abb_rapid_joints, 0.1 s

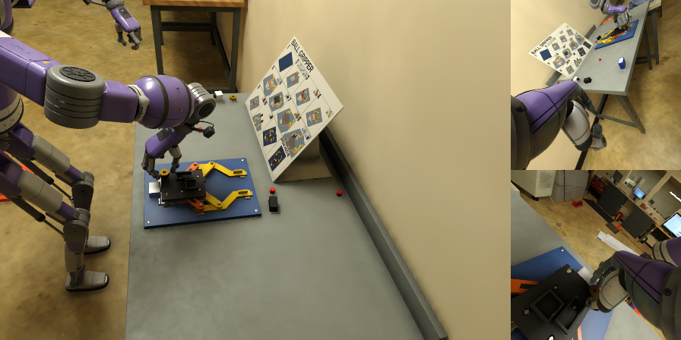R joints 101 45 -105 78 101 -103 -160, 424 -302 898, 0 0 -100, -97 -24 0, 28, tips 15 25 124, 24 69 125, 6 68 125, -10 40 66. L joints 111 102 -110 129 94 -41 -26, 326 311 957, -1 0 -100, -70 72 1, 17, tips 17 -25 107, 17 -69 108, 6 -44 74, -10 -40 66. Torso joints 476. Base. Camera 454 -982 1575, 23 68 -70, 97 -22 10
T_ROB_R: MoveAbsJ [101.4,44.8,-104.6,78.5,100.7,-103.2,-160.3], vmax, fine, tool0;
T_ROB_R: g_MoveTo 28.4;
T_ROB_R: Set_thumb [15.3,25.1,124.4];
T_ROB_R: Set_index [24.1,68.6,125.1];
T_ROB_R: Set_middle [6.5,68.4,125.1];
T_ROB_R: Set_ring [-9.8,40.3,66.1];
T_ROB_L: MoveAbsJ [110.9,102.0,-110.4,128.8,93.6,-40.6,-26.2], vmax, fine, tool0;
T_ROB_L: g_MoveTo 16.6;
T_ROB_L: Set_thumb [17.4,-24.7,106.5];
T_ROB_L: Set_index [16.9,-69.1,107.8];
T_ROB_L: Set_middle [6.4,-43.6,74.5];
T_ROB_L: Set_ring [-10.0,-40.4,65.9];
Set_torso [476.0];
Set_base [0.0,0.0,0.0];

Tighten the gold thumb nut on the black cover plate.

T_ROB_R: MoveAbsJ [101.5,44.3,-105.2,79.7,98.0,-103.4,-163.1], vmax, fine, tool0;
T_ROB_R: g_MoveTo 28.2;
T_ROB_R: Set_thumb [15.5,25.1,124.4];
T_ROB_R: Set_middle [6.5,68.0,125.1];
T_ROB_R: Set_ring [-9.8,40.3,66.2];
T_ROB_L: g_MoveTo 16.8;
T_ROB_L: Set_thumb [17.6,-24.2,106.5];
T_ROB_L: Set_index [16.6,-69.1,107.8];
T_ROB_L: Set_middle [6.3,-43.9,74.5];
T_ROB_L: Set_ring [-10.0,-40.7,65.4];
Set_base [0.1,-0.1,0.0];
